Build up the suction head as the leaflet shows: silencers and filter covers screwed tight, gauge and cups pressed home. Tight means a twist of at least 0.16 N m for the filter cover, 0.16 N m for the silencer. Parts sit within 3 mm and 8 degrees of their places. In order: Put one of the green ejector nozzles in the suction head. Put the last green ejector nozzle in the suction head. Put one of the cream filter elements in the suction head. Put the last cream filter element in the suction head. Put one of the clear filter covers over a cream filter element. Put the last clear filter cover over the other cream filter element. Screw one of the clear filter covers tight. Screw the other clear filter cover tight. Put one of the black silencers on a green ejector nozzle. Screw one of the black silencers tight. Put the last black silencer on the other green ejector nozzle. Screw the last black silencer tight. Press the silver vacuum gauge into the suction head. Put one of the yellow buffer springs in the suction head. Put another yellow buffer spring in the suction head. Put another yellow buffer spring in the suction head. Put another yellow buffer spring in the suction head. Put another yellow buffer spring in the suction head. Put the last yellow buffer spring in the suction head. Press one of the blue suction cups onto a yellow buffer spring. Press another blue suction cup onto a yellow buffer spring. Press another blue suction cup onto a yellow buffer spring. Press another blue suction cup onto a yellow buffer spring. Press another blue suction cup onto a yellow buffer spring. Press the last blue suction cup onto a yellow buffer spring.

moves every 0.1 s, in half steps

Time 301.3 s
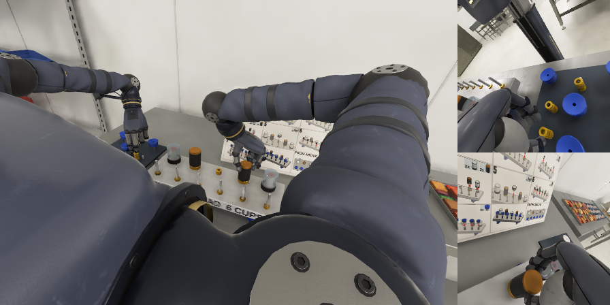C534 R518595373499600500596501528029t508524624i525567625m507569626r490542556l478542551e555523324 L419609410500600500465500594024t515473624i523434626m506434625r490460566l479461559e375540371

R498500501499622498500t514520495e421470540 L499498498
R498498501500604500500
R497498505500556500500t516518495m500493497e478504511
Rt517516496
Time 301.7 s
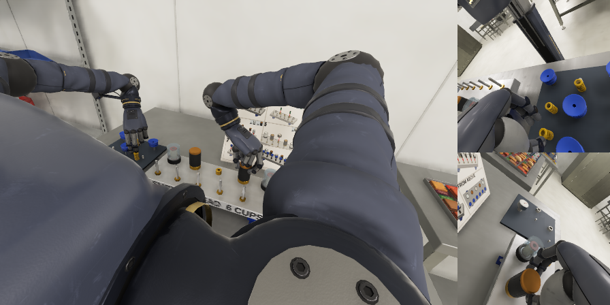C534 R518595372500600499587499451026t507526623i525568626m506565625r490543556l478542551e544520330 L419609409500600500465500594024t515473624i523434626m506434625r490460566l479461559e375540371

Rt517515497i497487496m500494498
Rm499495498
Rt510509499i498492498m500497499
R501498510503502501500t501502500i500499500m500499500
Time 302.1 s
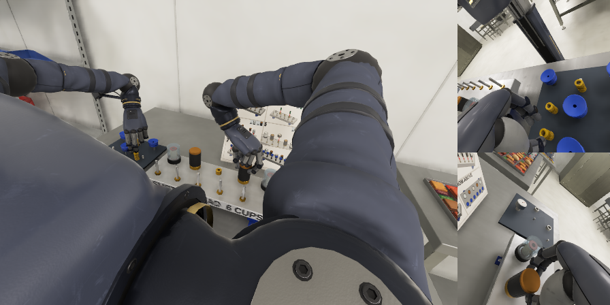C534 R518595372501600499587499450026t507526623i524568626m506566625r490543556l478542551e544520330 L419609409500600500465500594024t515473624i523434626m506434625r490460566l479461559e375540371

Rt500499500i501501500m500501500
Rt500498500i501502500m500502500
R502500506t501496500i500503500m500503500
Rt503494500i500506499m500506499r500499501l500499501
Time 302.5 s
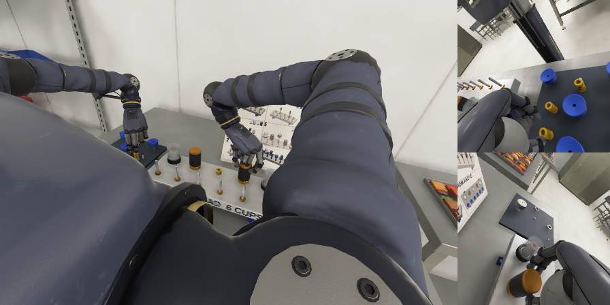C534 R518595373500600500586500449034t506522623i525572626m506570625r490543556l478542551e544520330 L419609410500600500465500593024t515473624i523434626m506434625r490460566l479461559e375540371

Rt506490500i499509499m500510499r500500503 L502500499
Rt506494501i499506500m500509500r500499504l501498505
Rt505497501i499502500m500504501r500499503l501499504
Rt503500501r500497504
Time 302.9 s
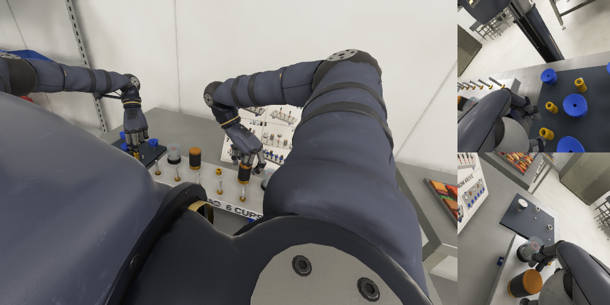C534 R518595373500600500586500449049t513515624i524579626m506579625r490541560l479540555e544520330 L419609409500600500465500594024t515473624i523434626m506434625r490460566l479461559e375540371

Rr500498504l500500502
hold
Rt501500500r500500502l500500502
R501498497r500500502
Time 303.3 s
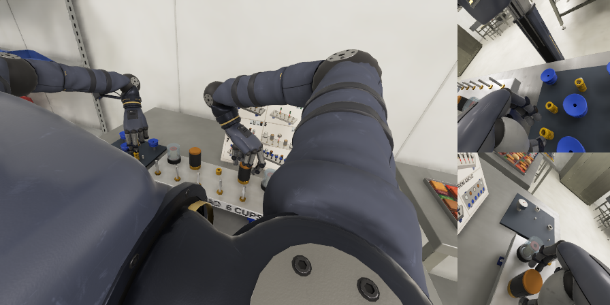C534 R518595373500600500586500450048t514515624i524578625m506578625r490540564l478539557e544520330 L419609409500600500465500594024t515473624i523434626m506434625r490460566l479461559e375540371

R499490498l500500502
R500472500
R504450499t500496500i500505500m500505500
R515426499500498500500l501500501e502440480
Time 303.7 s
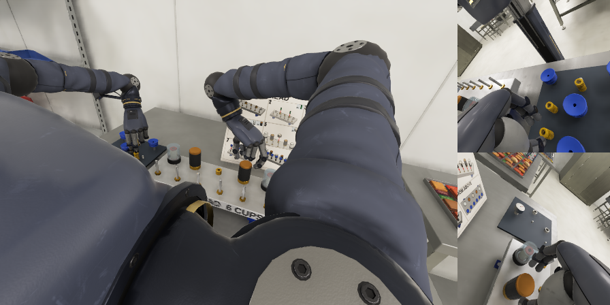C534 R518589373500600500586500450050t515514624i524579625m506579625r490540566l478539559e545517329 L419609410500600500465500594024t515473624i523434626m506434625r490460566l479461559e375540371

R530416496500492500500t500496500e505420469
R548430491500480500500i500501500m500501500e517422457
R561454487498468501500e535444451
R570470488500462500500
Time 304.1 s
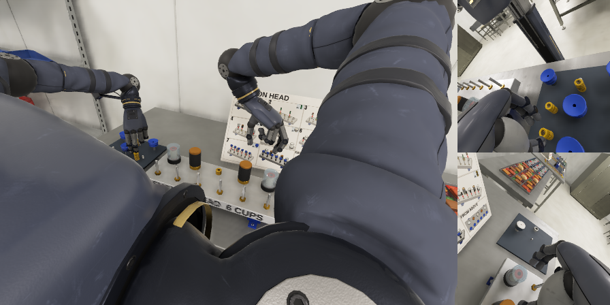C534 R529574371500600500594500466057t515511624i524583625m506583625r490540566l479539559e549501320 L419609409500600500465500594024t515473624i523434626m506434625r490460566l479461559e375540371

R574482489500462500500
R577490485500462500500
R579498485500462500500
R580506487499462498500
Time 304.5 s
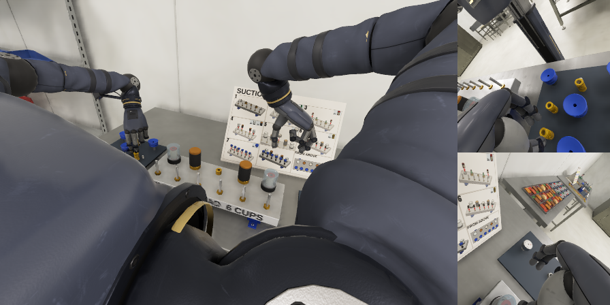C534 R546572368499600500600501494057t515511624i524583625m506583625r490540566l479539559e562500307 L419609409500600500465500594024t515473624i523434626m506434625r490460566l479461559e375540371

R579512491499462498500 L498500501
R577516490500464500500 L500500500
R574520489502464499500e563540433
R573524487502462499500e562554432
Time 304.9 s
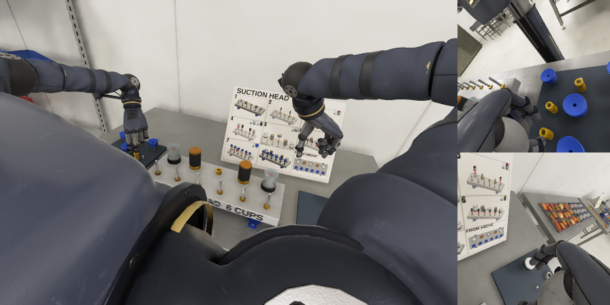C534 R563576366500600500597500523057t515511624i524583625m506583625r490540566l479539559e575505294 L419609409500600500465500594024t515473624i523434626m506434625r490460566l479461559e375540371

R573528485500462500500e555556430
R570532484500464500500
R567536485502464499500e538550429
R563538488502462499500e532552431
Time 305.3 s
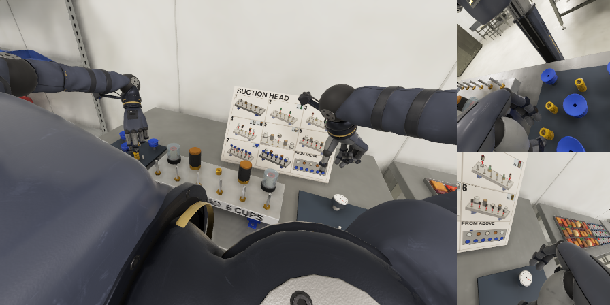C534 R578584362500600500587500549057t515511624i524583625m506583625r490540566l479539559e585516278 L419609409500600500465500594024t515473624i523434626m506434625r490460566l479461559e375540371

R561542488500462500500
R560550489500462500500
R554558491502464499500
R546564492502468499500e510542465
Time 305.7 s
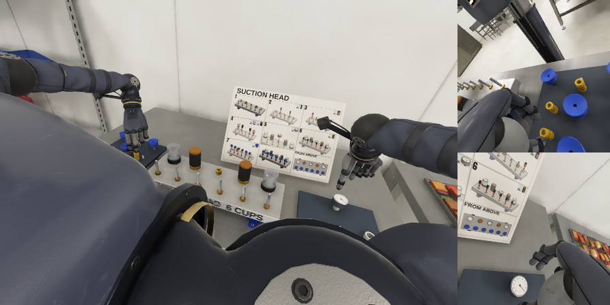C534 R590595360500600500570500571057t515511624i524583625m506583625r490540566l479539559e590525266 L419609409500600500465500594024t515473624i523434626m506434625r490460566l479461559e375540371

R534566493502474499500
R518558496500486500500
R506542498500496500500
R500520500
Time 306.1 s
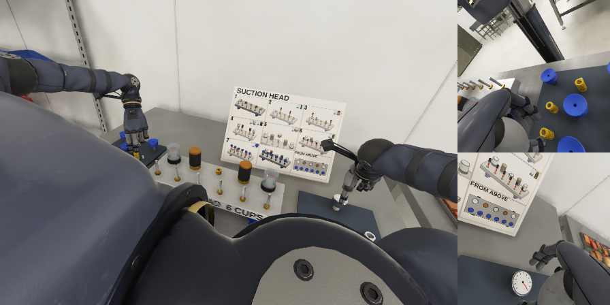C534 R594605359500600500563500577057t515511624i524583625m506583625r490540566l479539559e590531264 L419609409500600500465500594024t515473624i523434626m506434625r490460566l479461559e375540371

hold
hold
R500514500
R499528504
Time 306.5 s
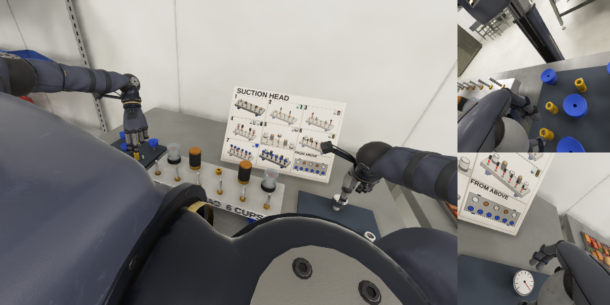C534 R594607359500600500563500577057t515511624i524583625m506583625r490540566l479539559e590531265 L419609409500600500465500594024t515473624i523434626m506434625r490460566l479461559e375540371

R499534504
R499530503
R500518500
R500506500
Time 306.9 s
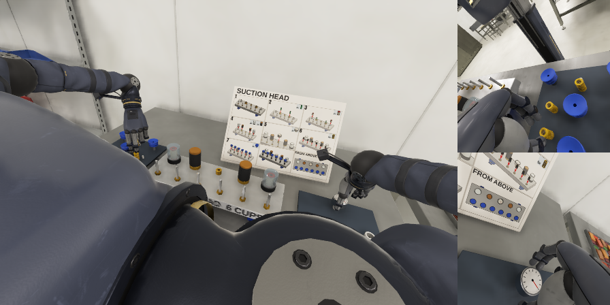C534 R594613360500600500563500577057t515511624i524583625m506583625r490540566l479539559e590533267 L419609409500600500465500594024t515473624i523434626m506434625r490460566l479461559e375540371

hold
Rt500504500i500496500m500496500
Rt500505500i500495500m500495500
Rt500505500i500495500m500495500
Rt500504500i500495500m500495500
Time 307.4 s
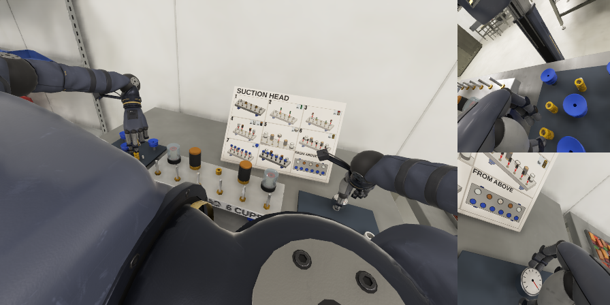C534 R594613360500600500563500577050t515514624i524579625m506579625r490540566l479539559e590533267 L419609409500600500465500594024t515473624i523434626m506434625r490460566l479461559e375540371

Rt500504500i500495500m500495500
Rt500504500i500495500m500495500
Rt500504500i500495500m500495500
Rt500499500i500498500m500495500
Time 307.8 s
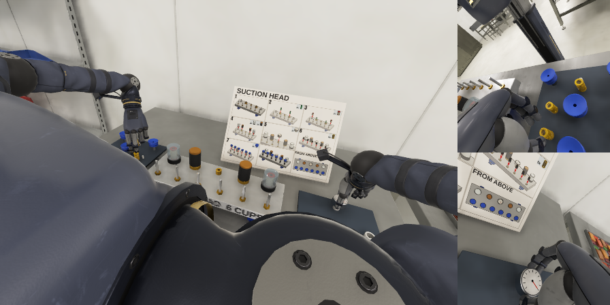C534 R594613360500600500563500577040t515518625i524573626m506573626r490540566l479539559e590533267 L419609409500600500465500594024t515473624i523434626m506434625r490460566l479461559e375540371

Rt500504499i500498499m500498499
Rt501513498i499495499m500496498r500501498l500500498
Rt502521496i499492498m500493497r500500497
Rt502521495i499491498m500491497r500500497l500500497
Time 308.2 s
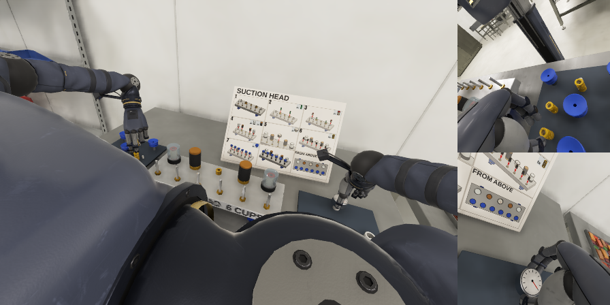C534 R594613360500600500564500577038t515520624i523573625m506572625r490540564l479540558e590533267 L419609409500600500465500594024t515473624i523434626m506434625r490460566l479461559e375540371

R500498500i499489498m499490497r500500497
R500488500r500500497l501501498
R497474499r500500497l501501498
R499458498m500490497r500500497l500501498
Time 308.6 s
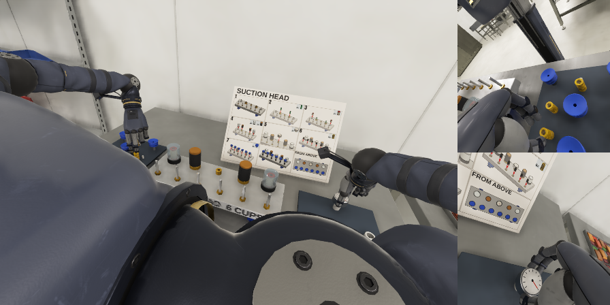C534 R594612360500600500564500577037t515520624i524573625m506572625r490540561l479540555e590533266 L419609409500600500465500594024t515473624i523434626m506434625r490460566l479461559e375540371

R502450499
R501454502t501520496r500501498l500500498e499484492
R500468500e499484492
R500484500r500501498l500501498
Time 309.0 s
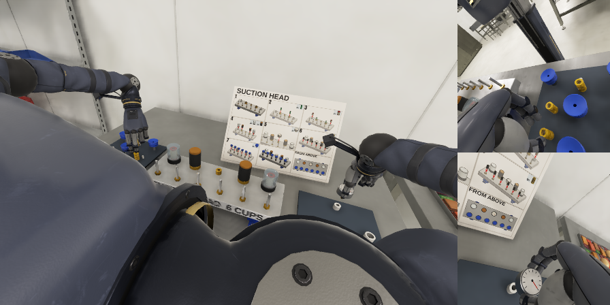C534 R594602360500600500563500577037t515520624i524572625m506572625r491541558l479541553e590530264 L419609409500600500465500594024t515473624i523434626m506434625r490460566l479461559e375540371

hold
hold
Rr499501499l500500499
hold
R494492502
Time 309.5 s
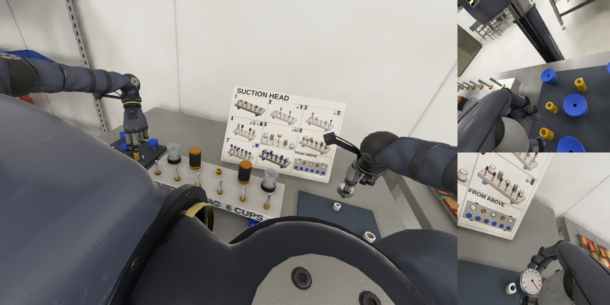C534 R594601360500600500564500577037t515520624i524572625m506572625r490542556l478542551e590530264 L419609409500600500465500594024t515473624i523434626m506434625r490460566l479461559e375540371

R485478505
R465464507
R437456512
R415452517
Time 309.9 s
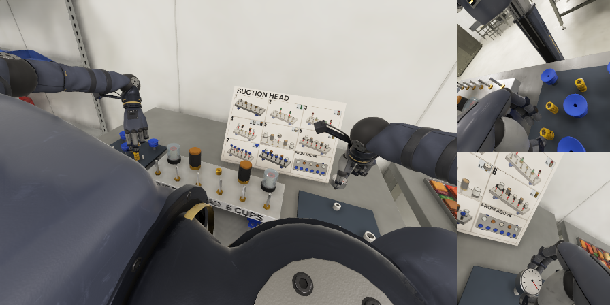C534 R584593362500600500564500577037t515520624i524572625m506572625r490542556l478542551e590528266 L419609409500600500465500594024t515473624i523434626m506434625r490460566l479461559e375540371

R406456520
R404460521e487470550
R404464521e482464556
R401466519e478466562
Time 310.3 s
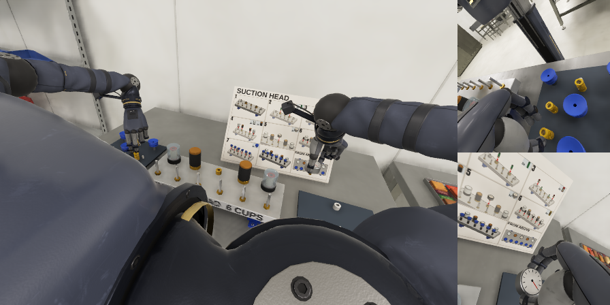C534 R563585367500600500564500577037t515520624i524572625m506572625r490542556l478542551e587522276 L419609409500600500465500594024t515473624i523434626m506434625r490460566l479461559e375540371

R397470519e474470567
R394472522e468470571
R394476524e460472576
R394478524e453472576
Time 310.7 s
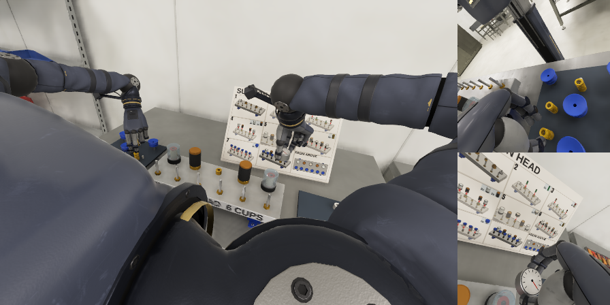C534 R540579372500600500564500577037t515520624i524572625m506572625r490542556l478542551e580515292 L419609409500600500465500594024t515473624i523434626m506434625r490460566l479461559e375540371

R395480521e447474576
R397488519e442480575
R397498519t500520495r500501500e438488575
R397510521e433494572 L500500500
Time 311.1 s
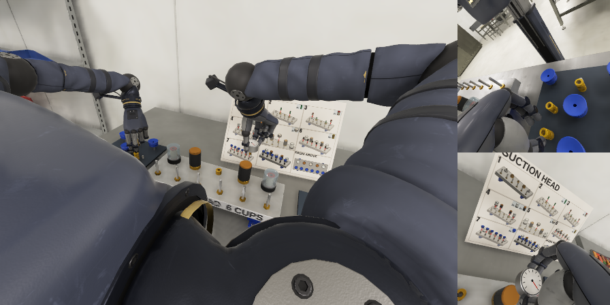C534 R517577376500600500564500577037t514520624i524572625m506572625r490542556l478542551e568511309 L419609409500600500465500594024t515473624i523434626m506434625r490460566l479461559e375540371

R397520521e427504572
R408538515e432516564
R426560511e442530555
R452568507e459536541
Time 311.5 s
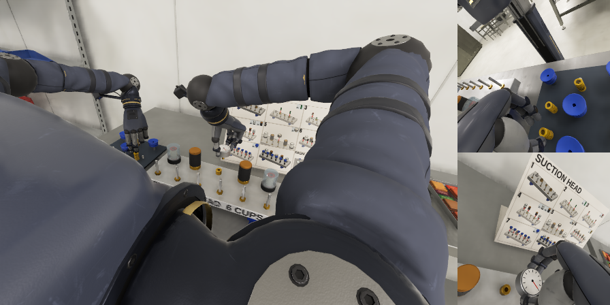C534 R499588380500600500564500577037t514520624i524572625m506572625r490543556l478542551e553514323 L419609410500600500465500594024t515473624i523434626m506434625r490460566l479461559e375540371

R478556505e478530524
R496536501
R499520498
R501510497
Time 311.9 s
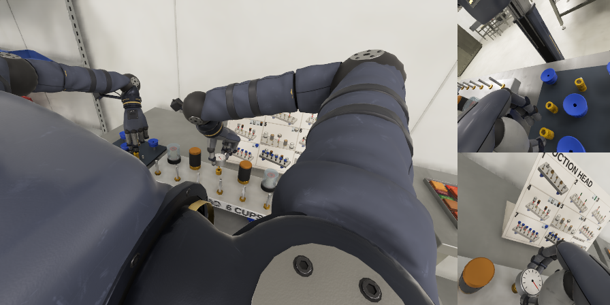C534 R498595380500600500564500577037t514520624i524572625m506572625r490543556l478542551e550519326 L419609410500600500465500594024t515473624i523434626m506434625r490460566l479461559e375540371

R500506500
hold
hold
hold
R503500497501500504500
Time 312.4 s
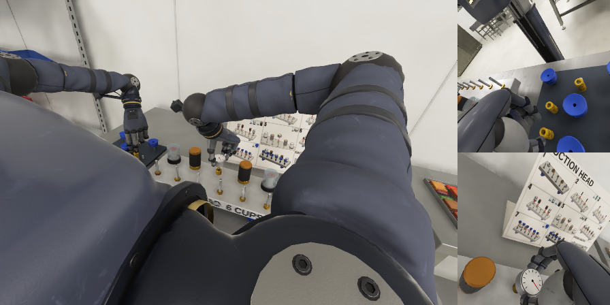C534 R498596380500600500563500577037t514520624i524572625m506572625r490543556l478542551e550520327 L419609410500600500465500594024t515473624i523434626m506434625r490460566l479461559e375540371

R505502496t502520496i499489498
R503504497503500503500
R502506499
R500506500500500500500
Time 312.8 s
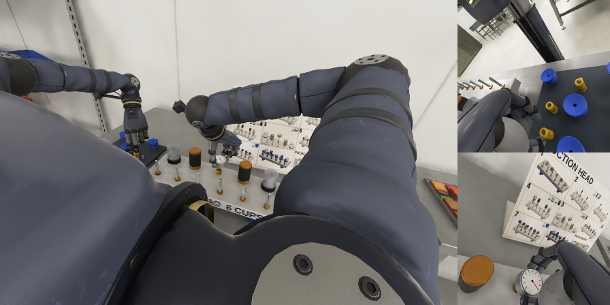C534 R498597380498600502563500577037t514520624i524572625m506572625r490543556l478542551e551520326 L419609409500600500465500594024t515473624i523434626m506434625r490460566l479461559e375540371

R498506501
R499508498
R501508497
R502506499
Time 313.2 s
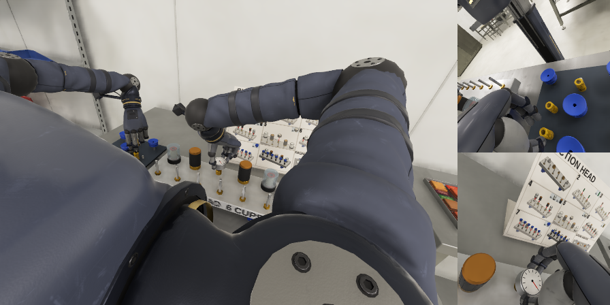C534 R498598380498600501563500577037t514520624i524572625m506572625r490543556l478542551e551522326 L419609410500600500465500594024t515473624i523434626m506434625r490460566l479461559e375540371

Rt503520495
hold
hold
R500504500
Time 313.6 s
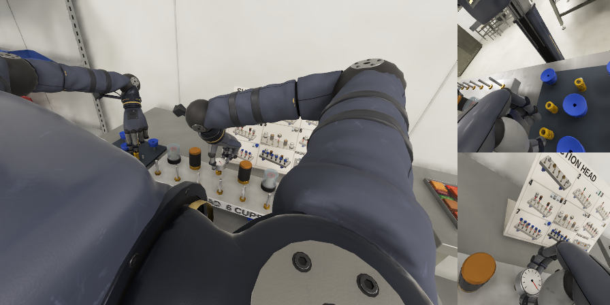C534 R498599380498600501563500577037t515520624i524572626m506571625r490543556l478542551e551522326 L419609410500600500465500594024t515473624i523434626m506434625r490460566l479461559e375540371

R500510500
R500514500
R500514500
R500512500
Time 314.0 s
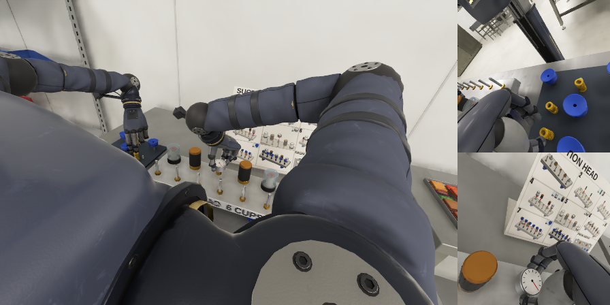C534 R498600380498600502564500577037t515520624i524572625m506571625r490543556l478542551e551523327 L419609409500600500465500594024t515473624i523434626m506434625r490460566l479461559e375540371

hold
R500504500
R498498501m500492498
R498496501
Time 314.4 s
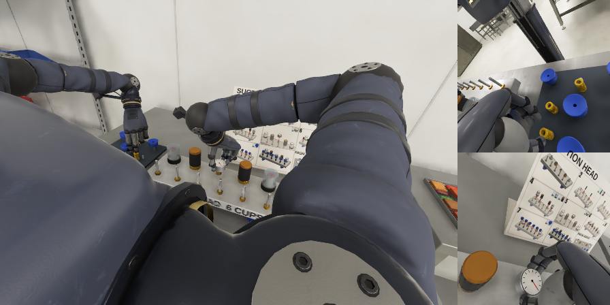C534 R498600380498600501564500577037t515520624i524572625m506571625r490543556l478542551e551523327 L419609409500600500465500594024t515473624i523434626m506434625r490460566l479461559e375540371

R498494501
hold
hold
Rt501511498i499494499m500496499 L500514500
R498496501t500501500i500501500m500499500 L500528500
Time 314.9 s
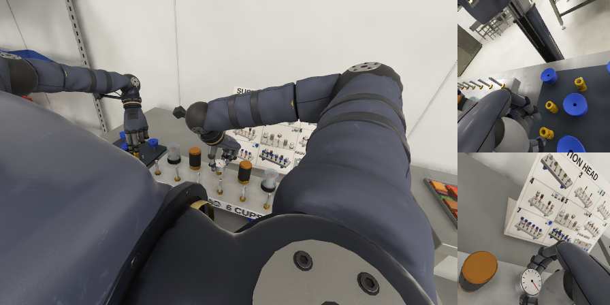C534 R498600380498600501564500577037t515520624i524572626m506572625r490543556l478542551e551523327 L419610410500600500465500594024t515473624i523434626m506434625r490460566l479461559e376541371

Rt500499500i500501500m500501500 L501532497
Rt500498500i500503500m500503500 L499530498
Rt501497500i500504500m500504500 L498518501
Rt501493500i500508500m500509500r500499502l500499501 L500506500
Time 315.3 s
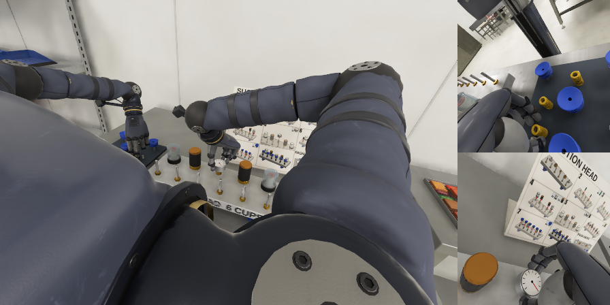C534 R498600380498600501563500577043t515517624i524575626m506575626r490543556l478542551e551523327 L419616410500600500465500593024t515473624i523434626m506434625r490460566l479461559e377544371

Ri500508500m500508500r500497503l501497503 L502500499
Rr500498506l501498505 Lt500495500i500505500m500505500
Ri500502500r500499504l501499503 Li500506500
Rr500500503l500500502 Lt500495500i500506500m500505500
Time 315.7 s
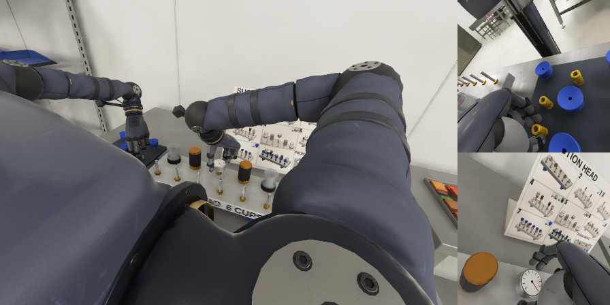C534 R498600380498600501563500577057t515511624i524583626m506583626r490540561l479539555e551523327 L419616409500600500465500593017t515469624i524438626m506437626r490460566l479461559e377544371

Rr500500502l500501503 Lt500495500i500506500m500505500
Rr500500502 Lt500496500i500506500m500505500
Rr500500502l500500503 Lt500500499i500507500m500506500
Rr500500502 Lt500496499i500503499m500502499
